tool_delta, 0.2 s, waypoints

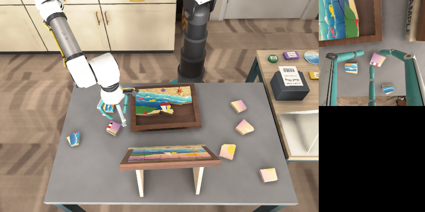R -176 850 523, 0 100 0, -53 0 -85, 53, tips 0 -33 199, 29 16 200, -29 17 200. Base. Camera 1734, -1 83 56, 100 2 0

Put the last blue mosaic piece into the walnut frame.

R479525500500500521501t500499500i500500500m500500500 B500500500
